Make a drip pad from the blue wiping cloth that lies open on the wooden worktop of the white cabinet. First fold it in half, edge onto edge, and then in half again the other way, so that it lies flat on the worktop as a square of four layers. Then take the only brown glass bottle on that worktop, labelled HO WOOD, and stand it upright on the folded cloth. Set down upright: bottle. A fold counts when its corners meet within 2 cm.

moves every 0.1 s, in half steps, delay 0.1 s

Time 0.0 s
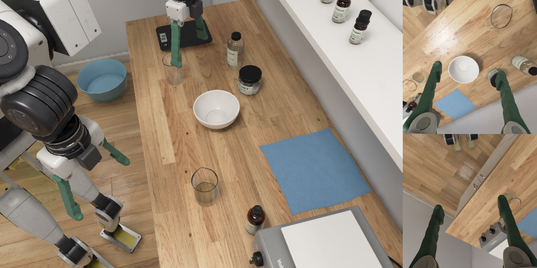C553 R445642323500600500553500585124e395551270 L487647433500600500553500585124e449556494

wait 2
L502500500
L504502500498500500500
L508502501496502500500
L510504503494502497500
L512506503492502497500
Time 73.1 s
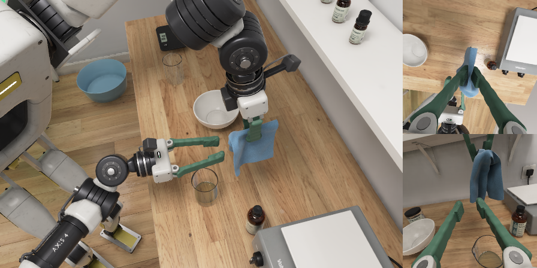C553 R507662358597507523524499403030e406653265 L524641352514599504523501403003e482554413

hold
R516498506
R533496511500500500492
R541496512
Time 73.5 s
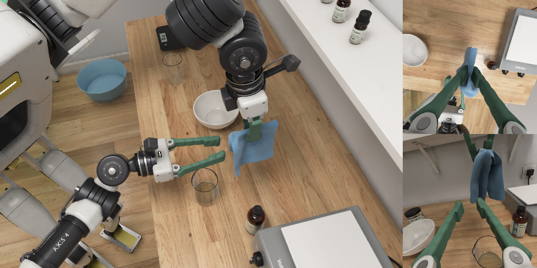C553 R509662359597507523524499403030e407652268 L524641352514599504523501403003e482554413

R542496506
R536496502
R528496497502500500483
R526498497
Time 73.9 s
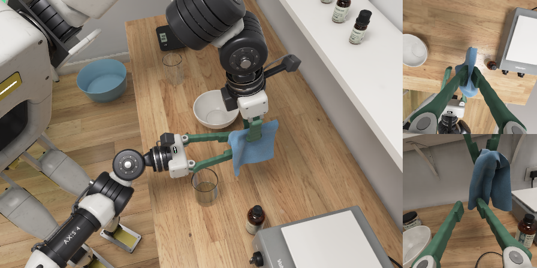C553 R517661360597507523523499403030e408652270 L524641352514599504523501403003e482554413

R526500497
R527502495
R527502493
R527502495
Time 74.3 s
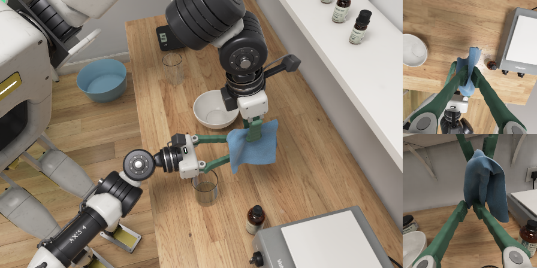C553 R523661359597507523523500403013e409651272 L524641352514599504523501403003e482554413

R526500497
R526498501
R526498501
R526500501
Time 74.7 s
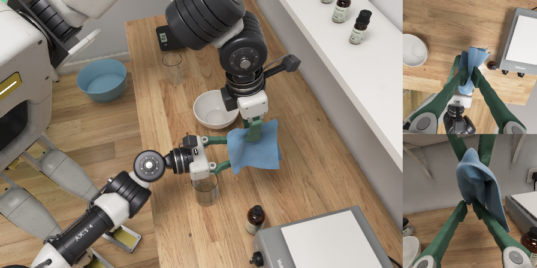C553 R529661359597507523524500403013e411651276 L524641352514599504523501403003e482554413

R526500501
R526498503
R524498500
R514500499
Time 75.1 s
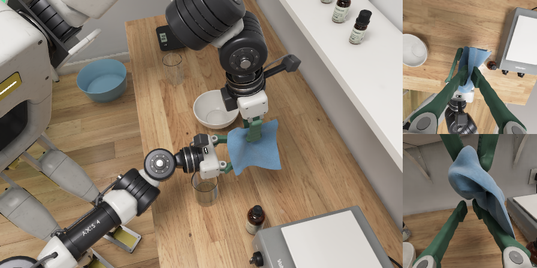C553 R535661359597507523523500403013e413650279 L524641352514599504523501403003e482554413

hold
hold
hold
hold
